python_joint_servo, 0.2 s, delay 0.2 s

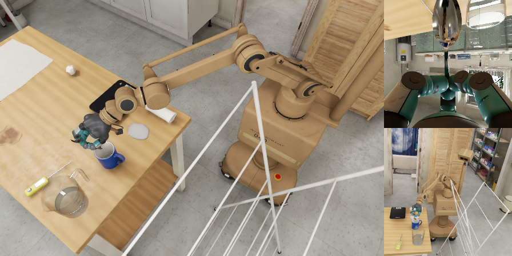R joints 37 54 104 20 32 -84, 772 -518 1065, 79 -37 -50, 59 68 43, 0, tips 0 -11 109, 10 6 110, -8 4 109. Torso joints 40. Camera 936 63 1855, -45 -32 -84, -57 82 0
arm.servo_j([0.654, 0.934, 1.808, 0.356, 0.557, -1.459])
arm.gripper.move(0.000)
arm.move_thumb(0.000, -0.011, 0.109)
arm.move_index(0.010, 0.006, 0.110)
arm.move_middle(-0.008, 0.004, 0.109)
torso.move(0.040)

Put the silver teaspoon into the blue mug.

arm.servo_j([0.657, 0.939, 1.902, 0.360, 0.558, -1.464])
arm.move_thumb(0.000, -0.008, 0.107)
arm.move_index(0.006, 0.004, 0.106)
arm.move_middle(-0.004, 0.002, 0.105)
